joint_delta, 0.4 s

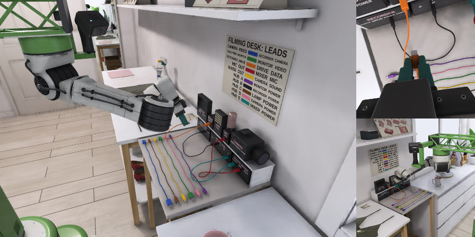R joints 46 81 -108 128 47 -82 93, 827 70 958, 42 -4 -91, -8 -100 0, 15. Torso joints 460. Base. Camera 473 -799 1492, 30 82 -48, 94 -35 -1

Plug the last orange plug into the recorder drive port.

R401492514392517534468485 T502 B500500500
